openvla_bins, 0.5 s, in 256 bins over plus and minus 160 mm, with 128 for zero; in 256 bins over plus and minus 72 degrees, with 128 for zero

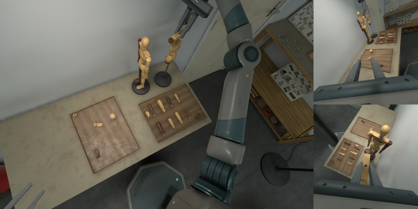R 113 -348 765, -43 58 69, -69 -70 16, 23. L -436 308 558, 28 -60 75, 77 61 19, 38. Base. Camera 1028, 14 -35 -93

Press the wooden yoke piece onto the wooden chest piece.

126 131 137 128 128 128 0 128 128 128 128 128 128 75 128 128 128
